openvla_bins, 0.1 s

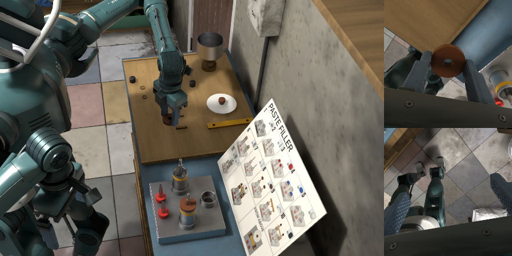R -253 184 988, -3 71 71, -30 67 -68, 110. L -69 -34 1506, -4 70 71, 63 57 -53, 44. Base. Camera 1227, 3 -71 -71

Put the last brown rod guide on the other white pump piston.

128 128 128 128 128 128 255 132 137 112 128 134 134 79 128 128 128
